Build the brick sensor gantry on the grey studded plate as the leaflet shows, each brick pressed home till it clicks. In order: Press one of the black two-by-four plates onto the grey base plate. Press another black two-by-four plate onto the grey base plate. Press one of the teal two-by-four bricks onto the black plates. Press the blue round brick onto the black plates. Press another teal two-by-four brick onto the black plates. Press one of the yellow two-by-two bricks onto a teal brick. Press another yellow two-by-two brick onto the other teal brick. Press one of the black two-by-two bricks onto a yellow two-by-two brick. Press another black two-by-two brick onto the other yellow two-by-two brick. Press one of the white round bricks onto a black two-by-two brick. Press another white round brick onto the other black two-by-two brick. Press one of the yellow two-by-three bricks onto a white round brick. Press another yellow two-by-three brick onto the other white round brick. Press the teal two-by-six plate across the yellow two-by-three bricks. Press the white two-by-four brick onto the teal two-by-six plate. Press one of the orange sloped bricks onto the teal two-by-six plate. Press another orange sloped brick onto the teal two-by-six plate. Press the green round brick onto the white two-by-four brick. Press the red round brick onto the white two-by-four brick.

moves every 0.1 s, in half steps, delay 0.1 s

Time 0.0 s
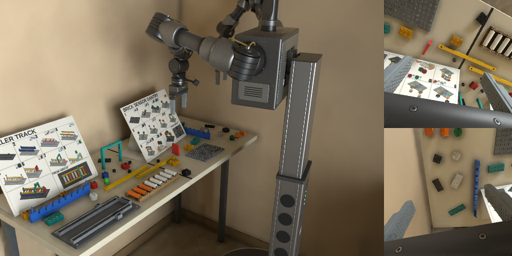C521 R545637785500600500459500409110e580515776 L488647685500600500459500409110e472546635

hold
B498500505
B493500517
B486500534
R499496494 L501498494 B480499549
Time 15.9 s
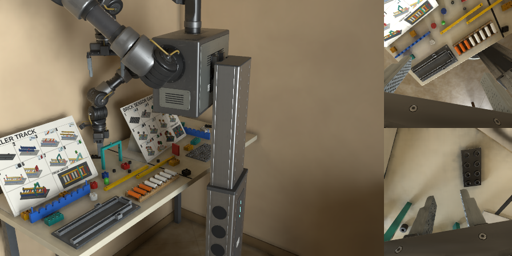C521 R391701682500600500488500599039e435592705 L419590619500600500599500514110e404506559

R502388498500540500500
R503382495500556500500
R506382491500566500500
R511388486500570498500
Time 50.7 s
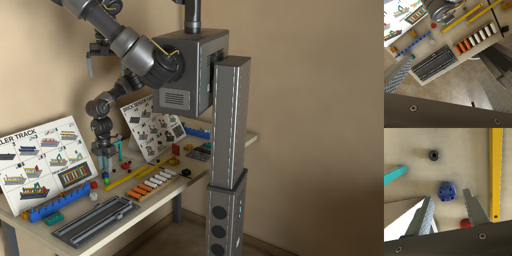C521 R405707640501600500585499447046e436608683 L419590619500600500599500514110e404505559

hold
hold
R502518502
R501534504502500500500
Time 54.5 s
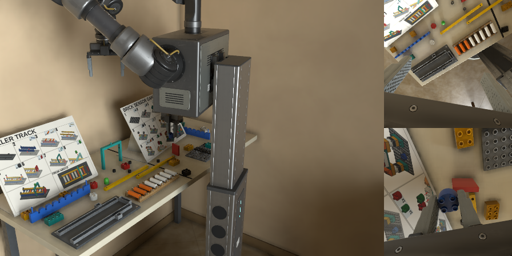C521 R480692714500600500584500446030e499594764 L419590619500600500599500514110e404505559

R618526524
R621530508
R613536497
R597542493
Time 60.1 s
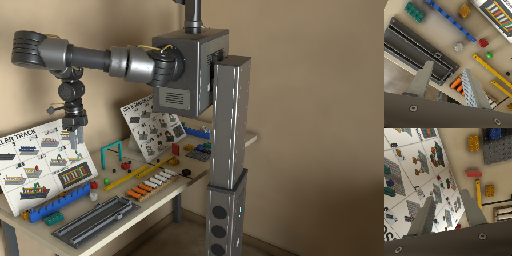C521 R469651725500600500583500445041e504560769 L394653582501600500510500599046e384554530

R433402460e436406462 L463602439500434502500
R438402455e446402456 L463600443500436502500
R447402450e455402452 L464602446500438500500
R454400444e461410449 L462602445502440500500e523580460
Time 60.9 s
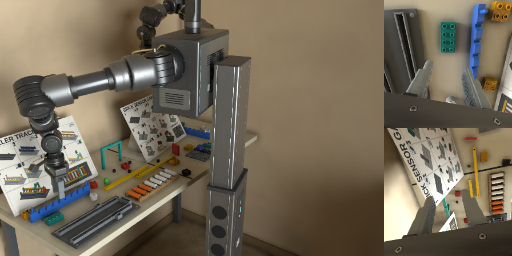C521 R447608704500600501583501445041e484519748 L379695558501600499429501571046e391586514

R495412436 L484560480502482500500
R498426442 L491540492
R501452455 L496520499
R500476471 L500506502500500502500
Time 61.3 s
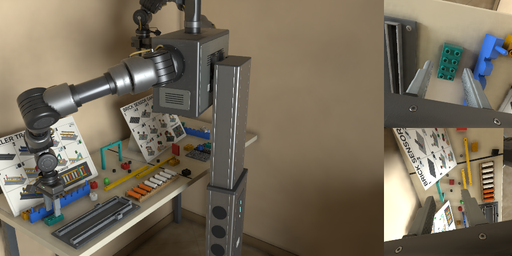C521 R446593692500600500583500445041e484510741 L376706553501600500421500562046e392591515

R500492488
R500498498
L500498500
hold
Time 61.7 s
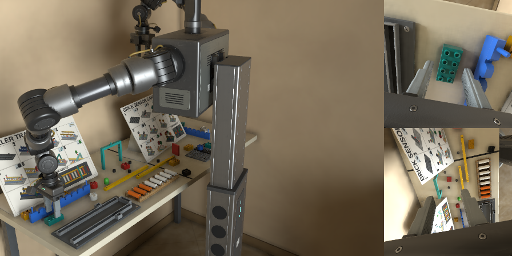C521 R446590689500600500583500445041e483508738 L376707554500600500421500562046e392591515

hold
hold
L500518502
L499534504
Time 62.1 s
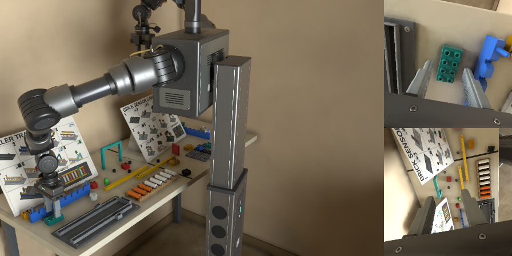C521 R446590689500600500583500445041e483508739 L376707553500600500421500562046e392591515

L499536504
L498524502
L500512500
hold
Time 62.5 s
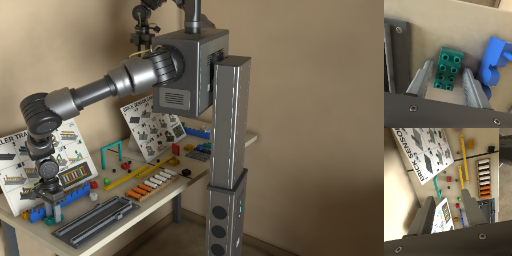C521 R446590689500600500583500445041e483508739 L376713554500600500421500562046e392596518

hold
hold
hold
L500500500500500500460
L500500500500500500460
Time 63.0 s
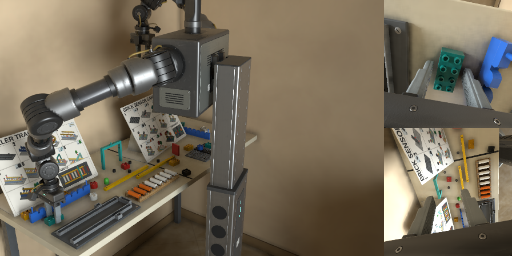C521 R446590689500600500583500445041e483508739 L376713554500600500421500562046e392596518

L500500500500500500460
L500498500500500500461
hold
hold
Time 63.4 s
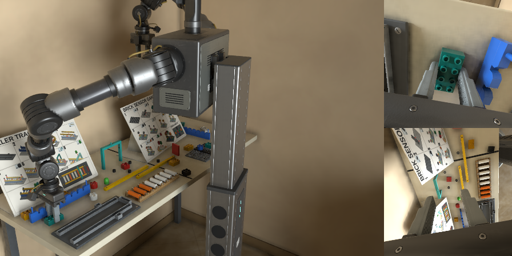C521 R446590689500600500583500445041e483508739 L376713554500600500421500562030e392596518

L502486502
L503462505
L507440518500502500500
L517428534500508498500
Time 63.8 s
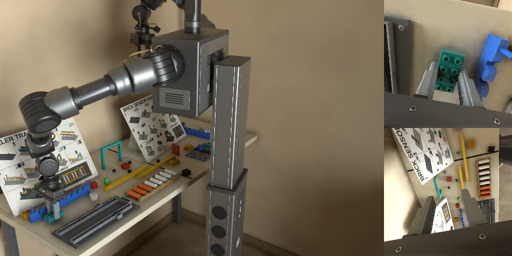C521 R446590689500600500583500445041e483508739 L376708555500600500421500562030e392594517

L526422554500512498500
L531420568500516500500e478454526
L531426578500518500500
L528430581498520500500
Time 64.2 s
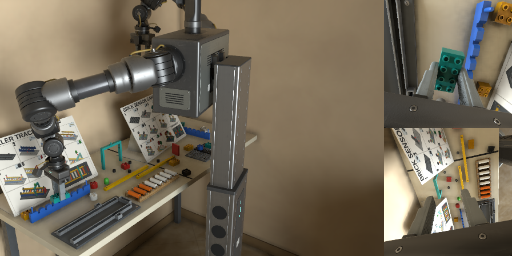C521 R446590689500600500583500445041e483508739 L381693565499600501427499568030e389586517

L525438589498520498500
L521448596500522498500
L518460602500520498500
L517472606500518500500e479488602
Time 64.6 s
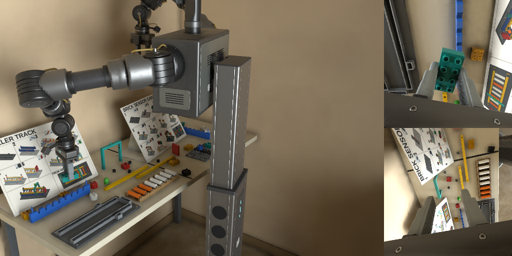C521 R446590689500600500583500445041e483508739 L385682583500600500437500578030e384580530

L518480602500516500500e484488599
L520486592500514500500
L518492573500510500500
L514500550
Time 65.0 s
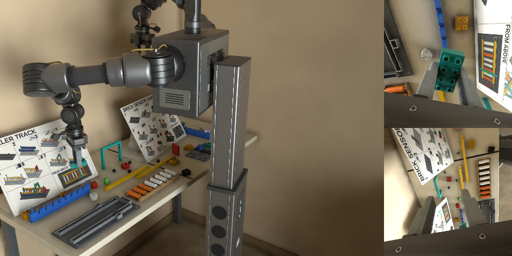C521 R446590689500600500583500445041e483508739 L389678602500600500446500584030e381578549

L508504528
L504504511
hold
hold
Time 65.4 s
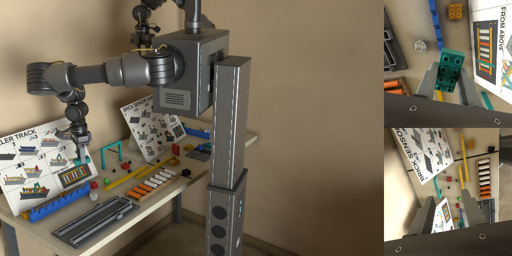C521 R446590689500600500583500445041e483508739 L390679608500600500447500585030e381579556

hold
B499500499
B492500491
B479500475
L506496501 B465501458
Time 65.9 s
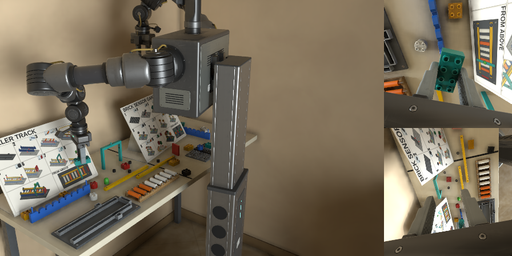C521 R447590689500600500583500444041e486508738 L391679608501600500448500585030e381579556

R518496500 L512492500500502502500 B454502444
B447503435
L510494500 B444504433
R503498496 B445503436
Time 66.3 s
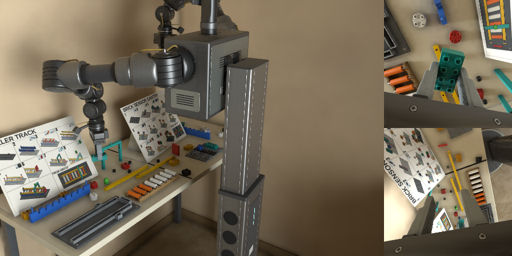C521 R478590691500600500573500432041e523508734 L409679620501600500462501593030e392579570

B451503445
B461502455
B475501471
R491502504 L494502501 B489501488
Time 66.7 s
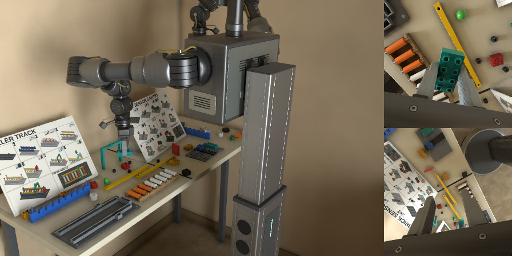C521 R515590685499600500560500420041e567508720 L434678628500600500480500598030e407579584

L491504502 B497500490
B500500479
B499501461
L506498501 B498501448
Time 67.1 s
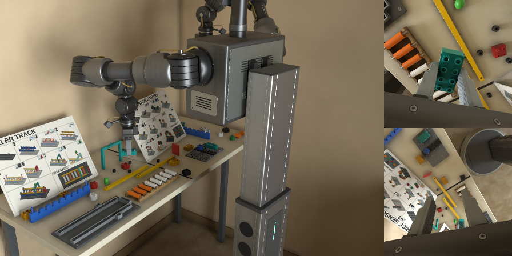C521 R518590686500600500557500418041e572508718 L435679632500600500484500599030e408579588

R515498499 B497501437
L510496502 B496501431
R504500501 B496501429
B497501432
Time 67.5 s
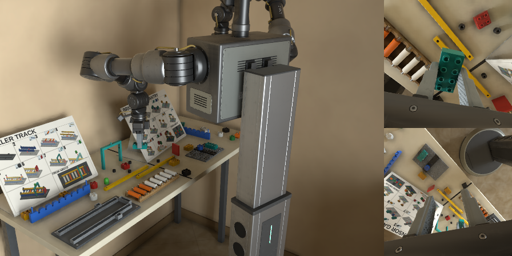C521 R542590690500600500538500408041e603508709 L450678654500600500504500600030e414579620

B498501439
B498501448
B498501460
B499501475
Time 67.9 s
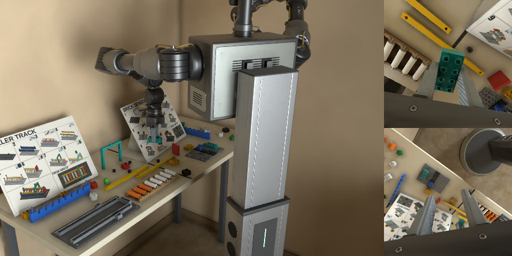C521 R558590689500600500523500403041e619508701 L462679669500600499520500598030e420579637

R496500499 L498500498
L493500496
L492502498
hold
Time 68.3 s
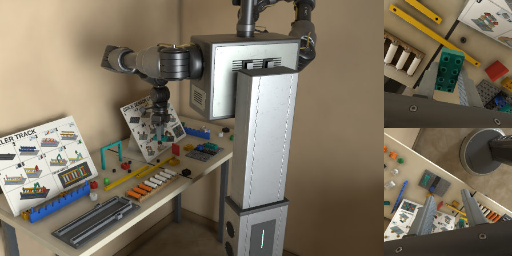C521 R563590689500600500519500402041e624508697 L466678672500600500524500597030e422579643

hold
hold
L522506511500502500500 B500500500
L542516525500506500500
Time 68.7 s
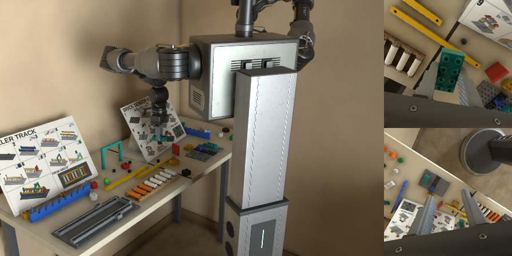C521 R563590689500600500519500402041e624508697 L466679672500600500524500597030e423579643

L566530538500512500500
L578540547500516500500
L592548551502518500500
L595550552502520500500
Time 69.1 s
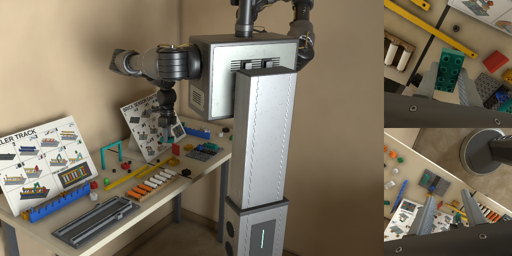C521 R562590689500600500519500402041e624508697 L476684678500600499531501595030e432584650

L594550550502520500500e603536546
L590550549502520500500e610534541
L590552551502520500500
L590552551502520500500
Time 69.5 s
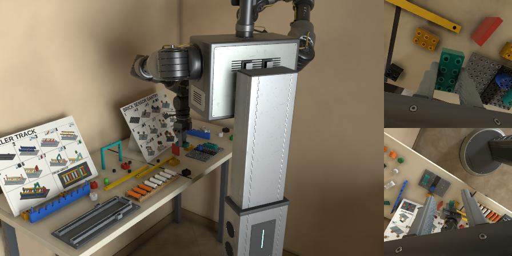C521 R563590689500600500519500402041e624508697 L497695690500600499545501589030e459593661

L583548546502516500500
L572544539502512500500
L546540526502508500500e573542494
L523536515
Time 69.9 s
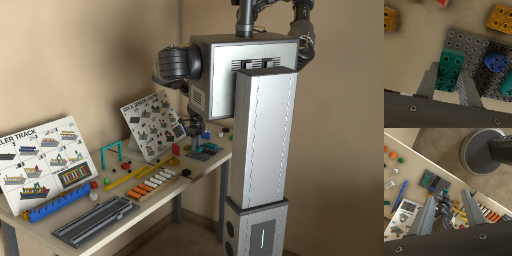C521 R563590689500600500519500402041e624508697 L511704698500600500553501585030e475599663

L505524503
hold
hold
hold
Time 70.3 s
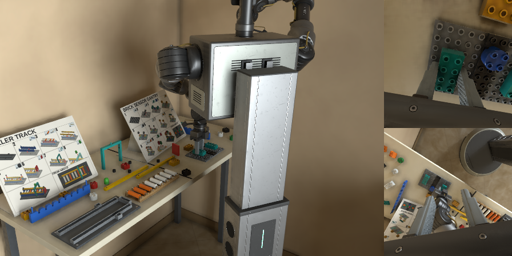C521 R562590689500600500519500402041e624508698 L514709700500600500555500584030e481604662

hold
L500504500
L498510500
L496512499498502500500
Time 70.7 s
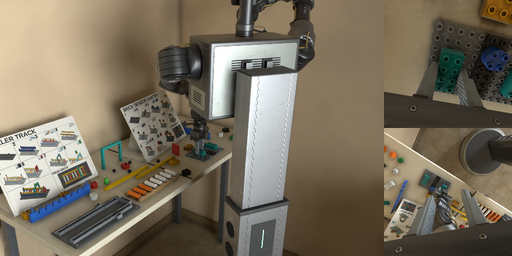C521 R563590689500600500519500402041e624508698 L514709700500600500554500584030e481604662

L498512500
L500516500
L500524500
L500530500e509530487
